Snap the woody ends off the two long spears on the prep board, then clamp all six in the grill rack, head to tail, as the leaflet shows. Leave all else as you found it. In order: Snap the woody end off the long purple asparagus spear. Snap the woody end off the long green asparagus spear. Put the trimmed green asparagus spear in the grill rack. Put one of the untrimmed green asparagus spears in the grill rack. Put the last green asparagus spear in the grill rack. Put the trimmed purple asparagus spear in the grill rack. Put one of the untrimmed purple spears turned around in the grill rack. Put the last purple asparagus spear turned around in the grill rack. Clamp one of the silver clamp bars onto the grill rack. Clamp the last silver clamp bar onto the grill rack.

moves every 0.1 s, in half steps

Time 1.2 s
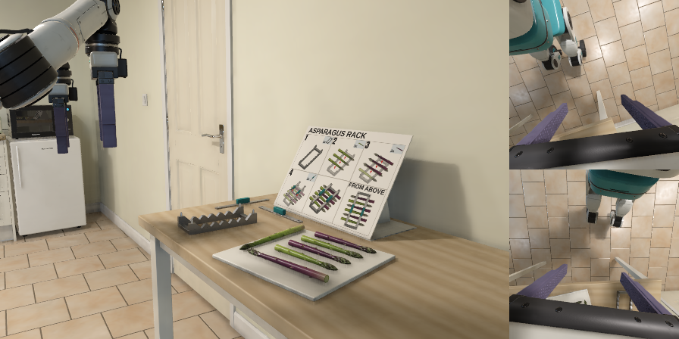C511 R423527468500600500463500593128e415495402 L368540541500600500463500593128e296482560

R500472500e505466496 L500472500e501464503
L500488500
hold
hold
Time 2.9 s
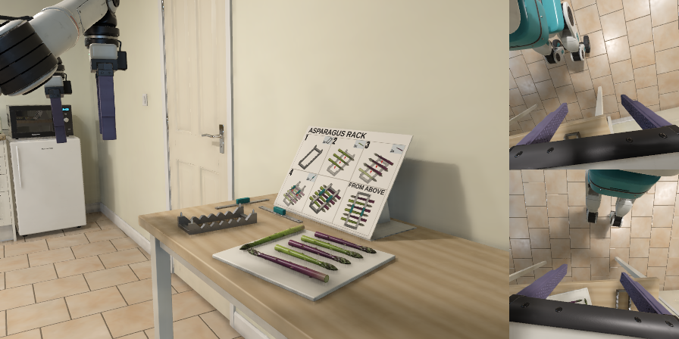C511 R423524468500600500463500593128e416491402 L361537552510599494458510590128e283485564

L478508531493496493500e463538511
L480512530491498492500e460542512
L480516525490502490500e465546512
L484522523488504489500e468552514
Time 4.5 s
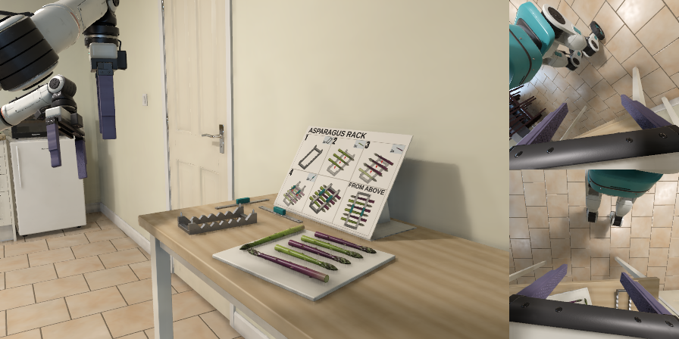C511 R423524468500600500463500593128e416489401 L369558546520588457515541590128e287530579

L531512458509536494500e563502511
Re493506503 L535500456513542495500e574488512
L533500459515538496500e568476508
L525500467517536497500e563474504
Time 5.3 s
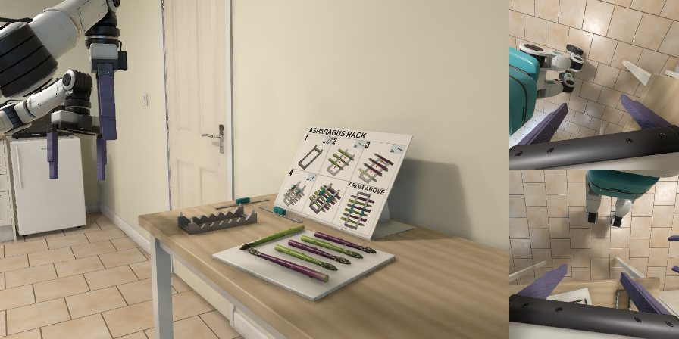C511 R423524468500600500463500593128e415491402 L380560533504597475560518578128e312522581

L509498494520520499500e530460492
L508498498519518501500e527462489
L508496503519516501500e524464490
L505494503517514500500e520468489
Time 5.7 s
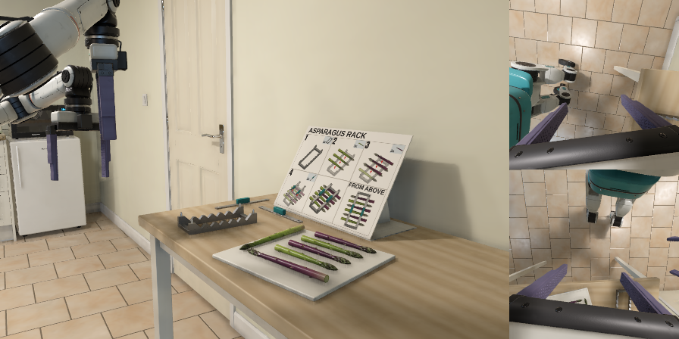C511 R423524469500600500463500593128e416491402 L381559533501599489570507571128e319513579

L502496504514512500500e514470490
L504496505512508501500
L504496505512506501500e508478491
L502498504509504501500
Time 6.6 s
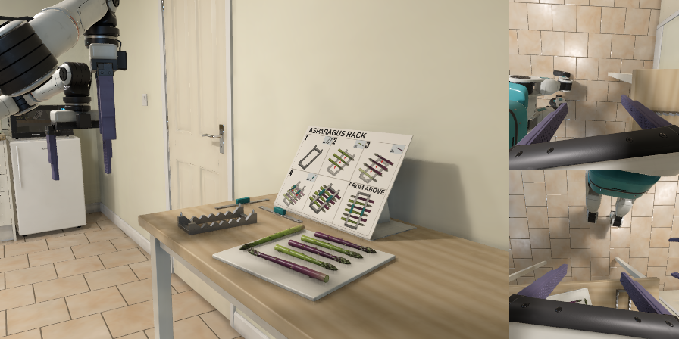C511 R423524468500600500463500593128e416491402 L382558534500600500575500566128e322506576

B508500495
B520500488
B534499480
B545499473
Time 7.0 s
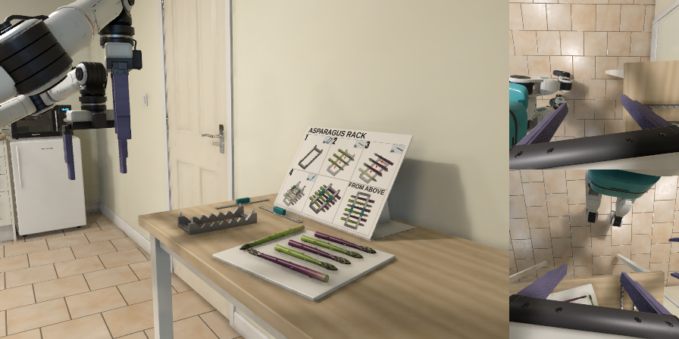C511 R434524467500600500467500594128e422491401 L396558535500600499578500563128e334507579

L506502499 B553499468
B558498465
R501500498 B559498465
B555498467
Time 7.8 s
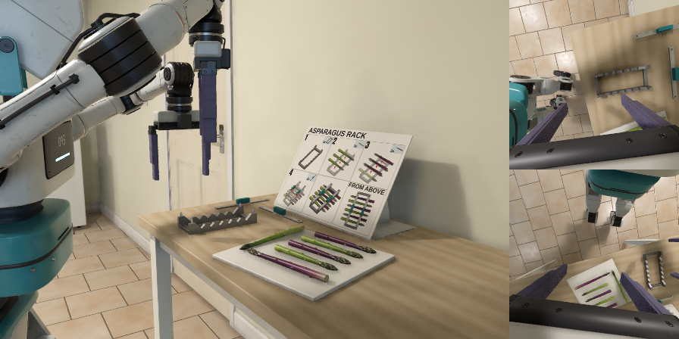C511 R476525458500600500484500599128e454491395 L450558531499600500587501548128e399506585

L496498500 B507500505
R495498502 B516500519
B532501534
R509506504 L507504503 B545502546
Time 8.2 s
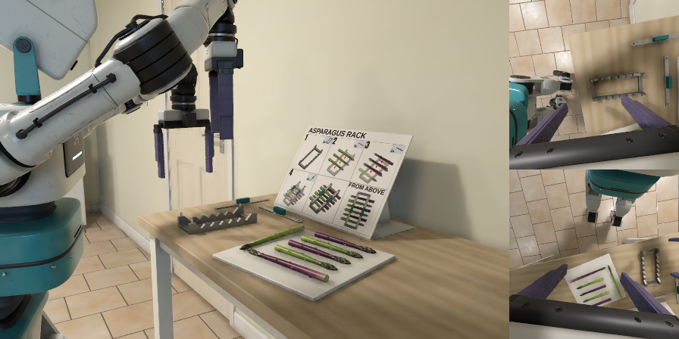C511 R484524468500600500476500597128e464491401 L453558539500600500584500555128e399506588

B554503555
L498500504500498500500 B558503560
B558503561
B554503557
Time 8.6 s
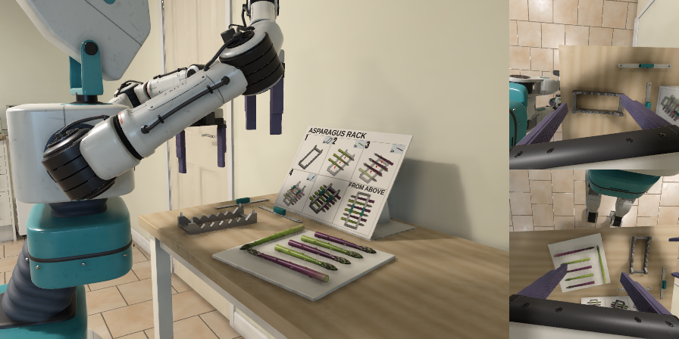C511 R505525497500600500459500591128e497491426 L461558561500600500572500570128e399507599

B547502549
L498500499 B536501538
R497498497 B523501525
L498498496 B509501510
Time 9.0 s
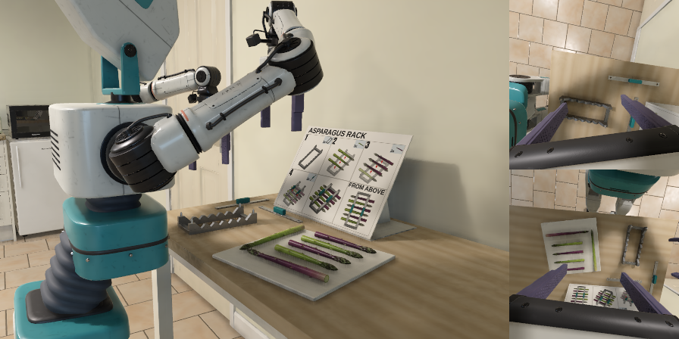C511 R514525514500600500450500586128e516491446 L464558573500600499564501577128e398507605

R496498496 L498498496500502500500
R498498496
hold
hold
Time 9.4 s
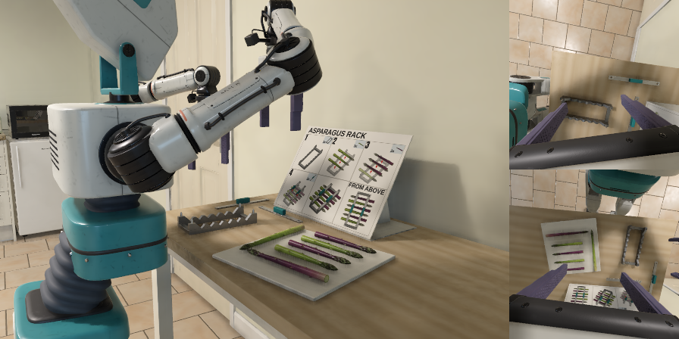C511 R513524513500600500450500587128e516491446 L463558573500600499565501576128e398507606

hold
hold
E498502
E481515
E452537
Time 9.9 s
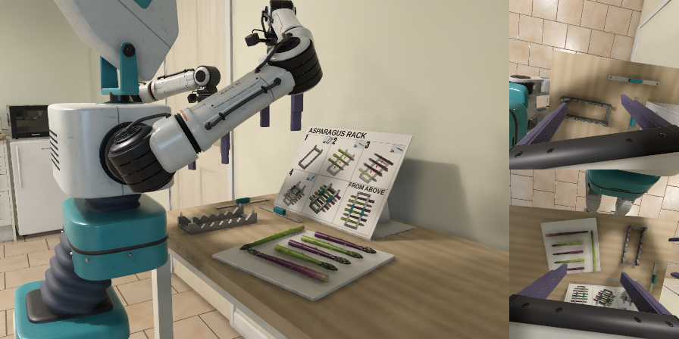C511 R514524514500600500450500587128e516491446 L464558573500600499565501576128e398507606

E424558
E412568
E423560
E451538
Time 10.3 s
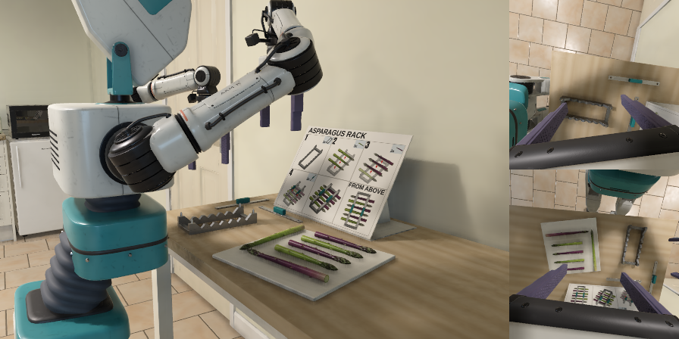C511 R514524514500600500450500587128e516491446 L464558573500600499565501576128e398507606

hold
hold
hold
hold
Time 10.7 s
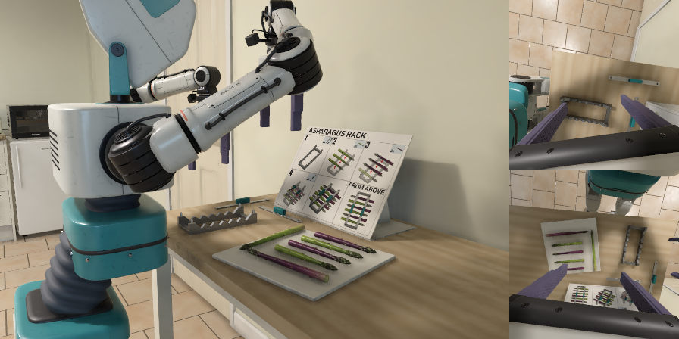C511 R514524514500600500450500587128e516491446 L464558573500600499565501576128e398507606

hold
hold
R502508492500504500500 L506504487
R503516484499510502493e505498478 L512508475498500499493
R507520477499514504500e503492470 L518508464499502497500
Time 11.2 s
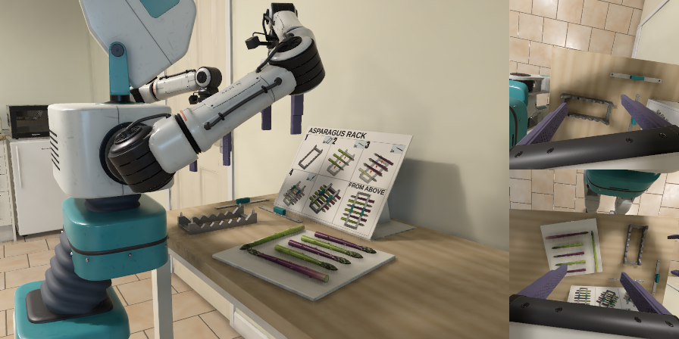C511 R514527511499600500454500589127e517491444 L465559569500600499565501576128e400506605

R507522477499514504488e503492465 L520510458499502497488
R507528473499516504500e504492461 L524514451497502497500
R508532467499520504494e502492454 L526516443497502497494
R510536463499522504500e499490451 L530518438497502497500
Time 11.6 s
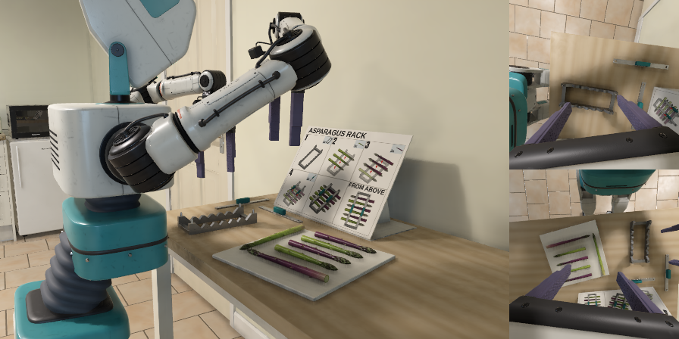C511 R516533505497600499467500595110e517489435 L471562557502600497566500575110e408504603

R510538461499524504494 L531518434497502497494
R510538457498526506500e509510451 L535518429495502494500
R510540455498526506492 L537520424495502494492
R511542453498526506500 L537520424495502496500
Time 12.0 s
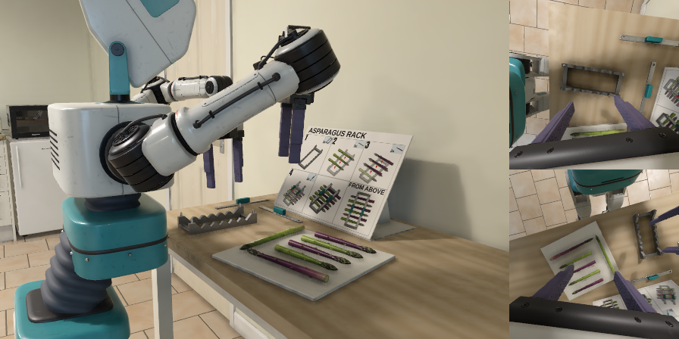C511 R518542495493600499487500599096e519491424 L479567541505600495567500574096e421503599

R513546452500528506493 L537520424495502496493e559494466
R511546451500530506500 L536522419495502494500
R509546451500530506492 L537520417495502494492
R511548451500530506500 L539520416495502494500
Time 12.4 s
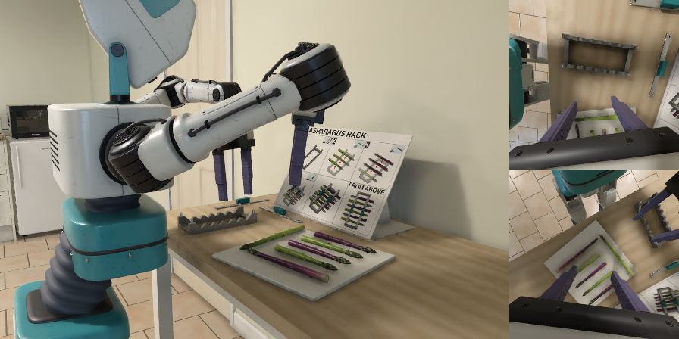C511 R521553484488599502510499600081e520497411 L487571523508599492568500573081e435502590

R514550450500530506493e495526442 L541522417495502494493e560500450
R512548449500530506500 L542522415494504494500
R510546449501528504493 L541520417494504494493
R511546451501528504500 L542520421495502494500
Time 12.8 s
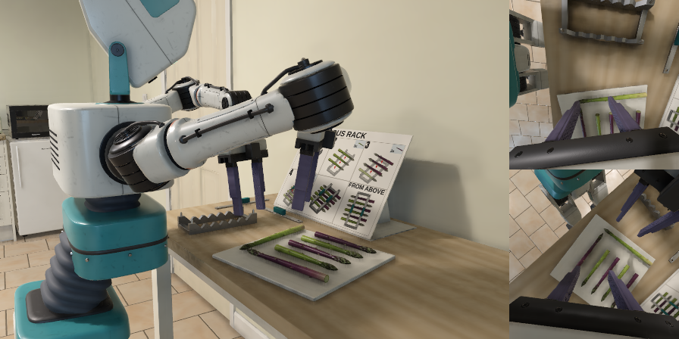C511 R523564473484599506532500595067e519504398 L496576504511599488570500571067e449504578

R513544454503528505493 L541522423495502496493e546508441
R512544456503528505500 L539520424495502494500
R511544457501526504494 L534518427495502494494
R511540457501524504500 L533516431495502496500
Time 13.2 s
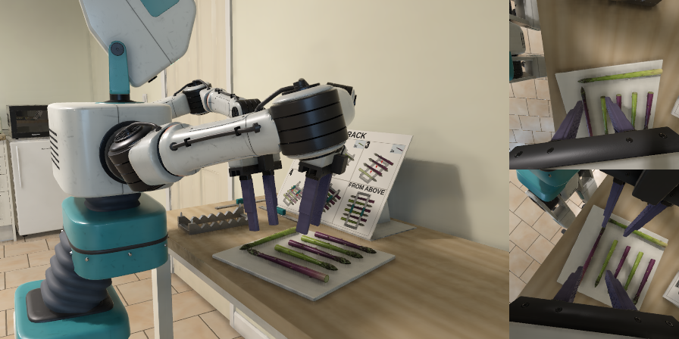C511 R526574463483598511551500586054e515512386 L505581488514598485571501570054e459506564

R511538459503524505495 L533514435495502494495
R510534463503522503500 L530514440495502494500
R508530467501520503496 L526516445497502497496e517510453
R505528472501518503500 L523512453497502497500
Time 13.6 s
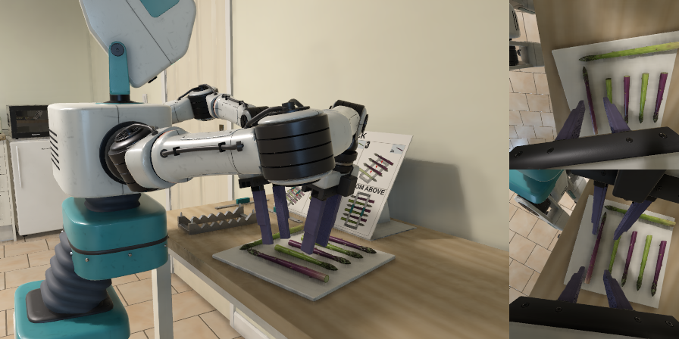C511 R528581455482597516565500576045e510518377 L511584474516597483572501569045e464510552

R504526474501516503500 L520510458
R502520480501512503500 L513508464497500497500
R503514484502510501497 L511508472499502497497
R504510489 L508506482499502497507
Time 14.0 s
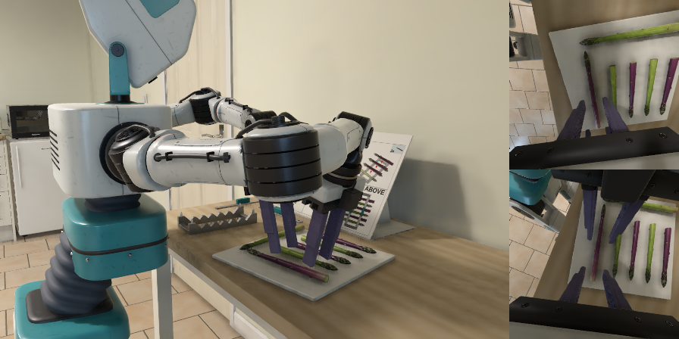C511 R529585451482597519572500570042e506522372 L514586467517597481573501568042e466512545

R502506492500504500500 L506504489
L504500495
hold
hold
hold
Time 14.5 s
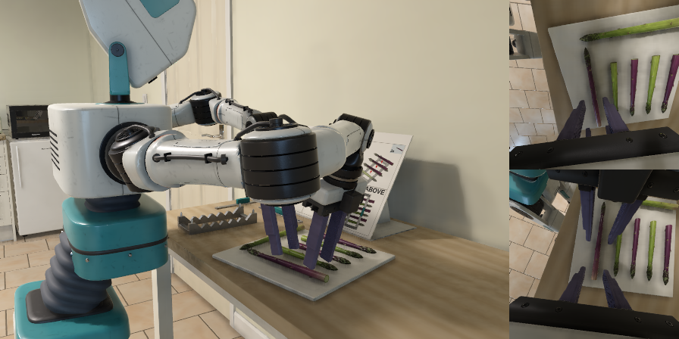C511 R529586450482597519573500569042e505523371 L515586466517597481573500568042e467512544

hold
hold
R501506503 L500506500
R501510503 L500510500
R499514502 L500514500
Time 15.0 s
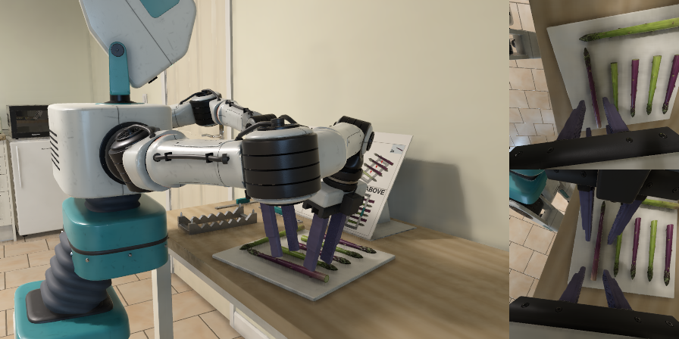C511 R529587450482597519573500569042e506523372 L515587466517597481573500568042e467513544

R500516500 L499518497
R502518501 L499520497
R502520501 L500520500
R501518503 L502516501
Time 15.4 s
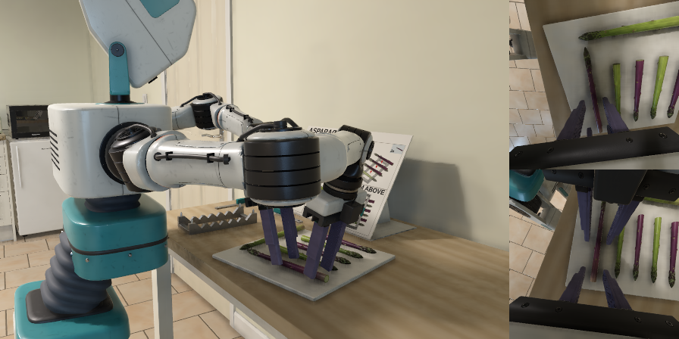C511 R529591451482597519572500569042e506524372 L515592466517597481573500568042e467515544

R501516503 L502514501
R502512501 L502510501
R500508500 L500508500
hold
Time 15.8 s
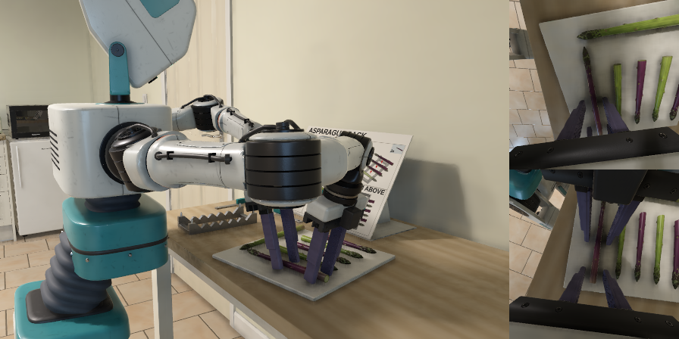C511 R529594451482597519572500569042e506524372 L515594466518597481573500568042e468517544

R500500500
R502500501500500500460 L500500500500500500460
R502500501500500500460 L500500500500500500460
R500500500500500500460 L500500500500500500460
hold
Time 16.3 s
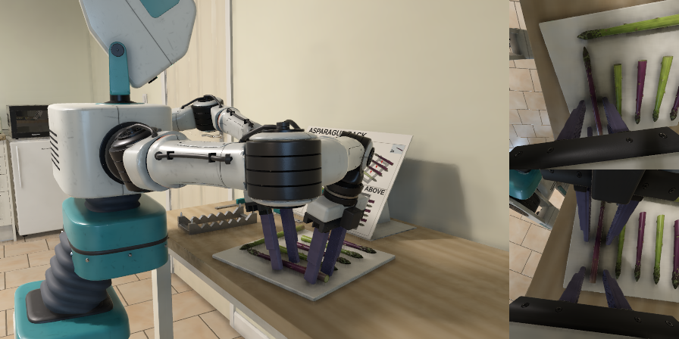C511 R530594451482597519572500569042e506524372 L515594466518597481573500568039e468517544

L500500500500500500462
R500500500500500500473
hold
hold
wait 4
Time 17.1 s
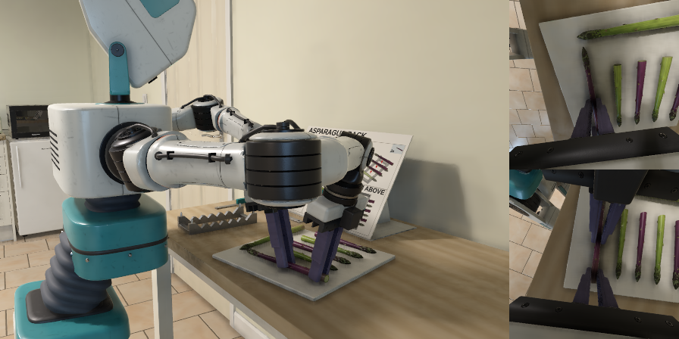C511 R529594451482597519572500569014e506524372 L515594466518597481573500569012e468517544

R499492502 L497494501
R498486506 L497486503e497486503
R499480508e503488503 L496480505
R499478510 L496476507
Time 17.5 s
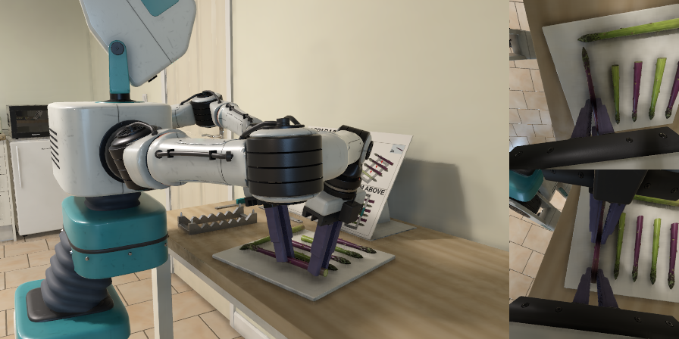C511 R529590452482597519572500569015e507523372 L515590467518597481573500569013e467514544

R497478510 L496476507
R496480507 L498480508
R498482506 L498482506
R498488506 L498488506
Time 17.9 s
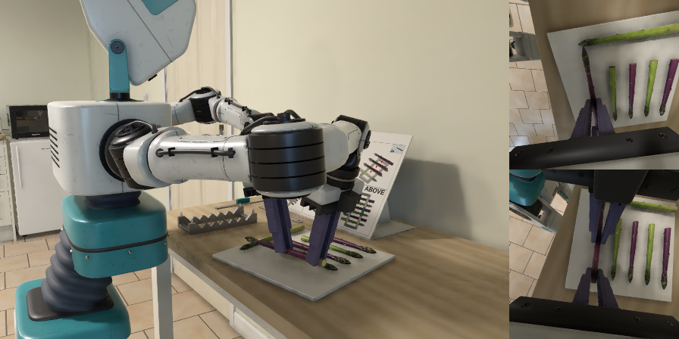C511 R528586453482597519572500569014e507521373 L514586469518597481573500568013e466511546

R501494504500504500500 L497494501500498500500
R502498501500506500500 L497498497500496500500
R501500498502508501500 L495500494500494500500
R501500498502512501500 L495502494499490502500
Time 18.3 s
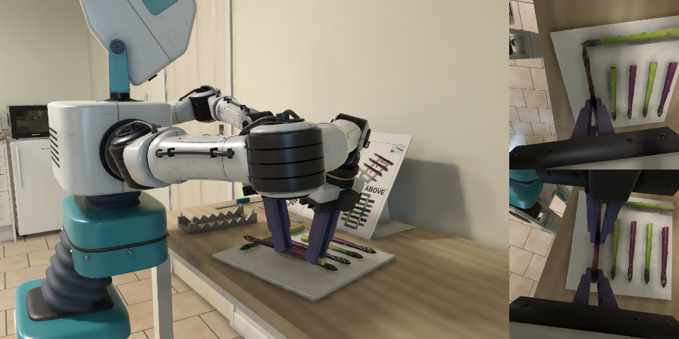C511 R528586453482596520575500566014e507522373 L514586469519597482570500571012e466510546

R501500498501514498500 L495502496499488502500
R500500500501514498500 L495502496500488500500
R499500497500512500500 L496500499500490500500
R499500497500510500500 L496500499500490500500
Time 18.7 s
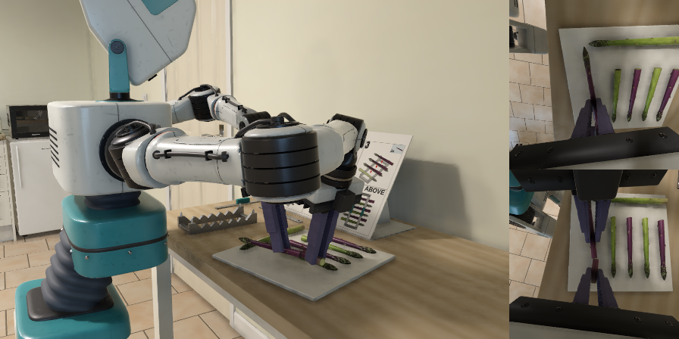C511 R528586453485597521581500559014e506522371 L512586468519597483564501577012e466510545

R499500497500508500500 L499500497500490500500
R497500497500508500500 L499500497500492500500
R497500497500508500500 L499498497500492500500
R499500497500508500500 L497500497500490500500
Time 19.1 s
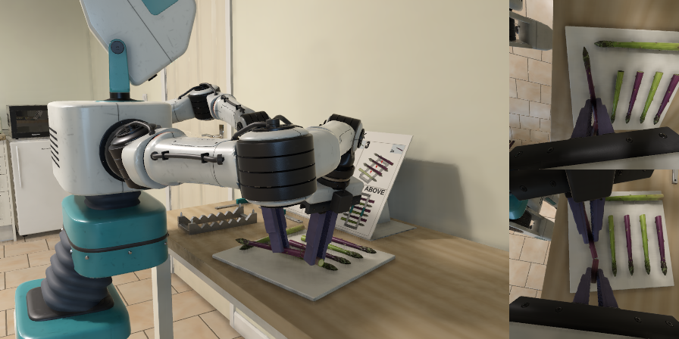C511 R527586452487597522585499553014e504523370 L512586467521597484558501581012e466509544

R499500497500510500500 L497500497500490500500
R496500499500512500500 L497500497500490500500
R496500499500510500500 L497500497500490500500
R498500499499510502500 L497500497500490500500e499506496
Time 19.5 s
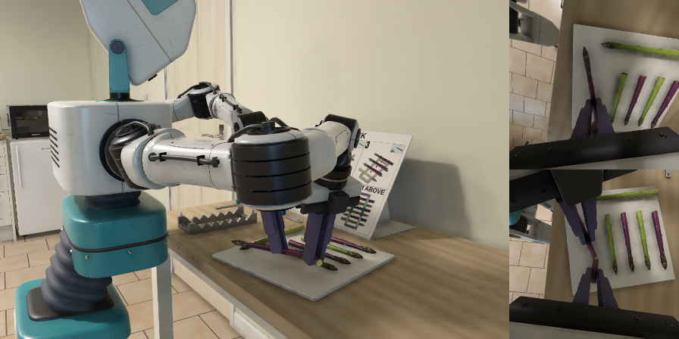C511 R527586452488597523589499546014e503524369 L511586467522597486551500586012e466508543

R498500499499508502500e497502497 L497500497500492500500e501514498
R499498497500506500500 L499500497500494500500
hold
R498502499
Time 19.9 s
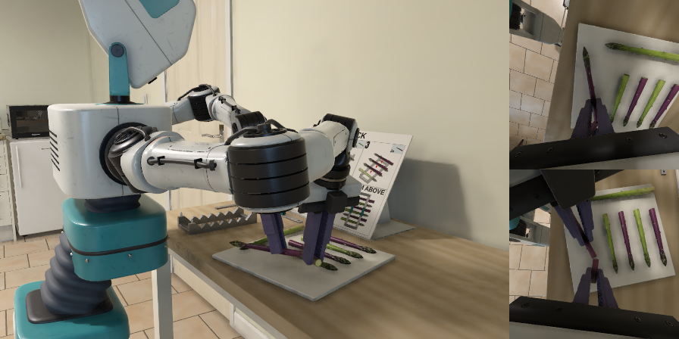C511 R527585452489597524590500543014e502524368 L511586466523597487548500588012e466510542

hold
hold
R501500496 L499500502500502500500
R500502494 L501502503500506500500
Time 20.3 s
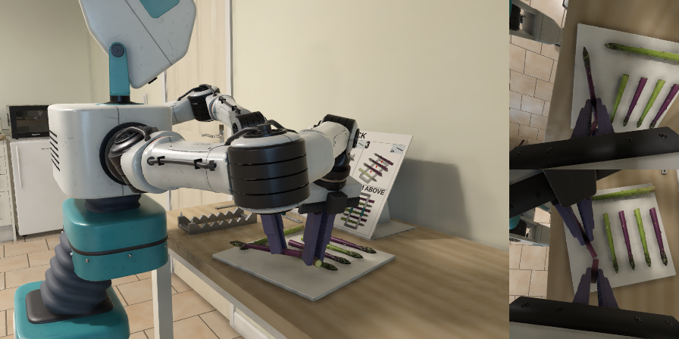C511 R527586451489597524590500543014e502524368 L511586466522597487549500587012e466510543

R497504491 L501504503500508500500
R493506489 L501504503500510500500
R493506489 L501504503500512500500
R493506487 L504506501500512500500
